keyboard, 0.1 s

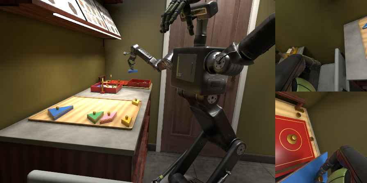R -49 152 1750, 22 97 12, -50 1 86, 0, tips 15 35 124, 16 57 126, 7 45 63, -10 42 56, -22 42 51. L 136 -81 634, 0 100 0, 93 0 38, 96, tips 15 12 123, 21 -106 124, 4 -106 125, -13 -107 122, -28 -104 102. Base. Camera 1196, 1 22 98, 100 -4 0

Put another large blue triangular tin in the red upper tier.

R> d7 f16 w13 e2 x1 thumb -1 -1 1 index 0 -1 0 ring -1 2 0
